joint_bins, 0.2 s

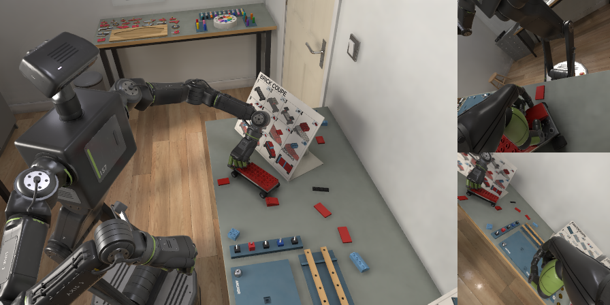R joints 62 66 -36 114 89 -83 3, 443 -266 323, 0 0 -100, 77 64 0, 0, tips 17 41 106, 20 50 107, 6 44 64, -10 43 57, -22 42 52. L joints 47 56 -57 73 106 -93 -113, 406 346 49, 1 -4 -100, 53 85 -3, 16, tips 18 -25 107, 18 -67 108, 6 -45 63, -10 -43 56, -22 -42 51. Torso joints 465. Base. Camera 707 -621 1061, -25 69 -68, 96 29 -5

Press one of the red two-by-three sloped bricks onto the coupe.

128 128 128 128 128 128 128 0 128 128 128 128 128 128 128 128 128 128 128 128 128 128 128 128 128 128 128 128 128 128 1 127 132 130 127 125 130 128 128 128 128 128 128 128 128 128 128 128 128 128
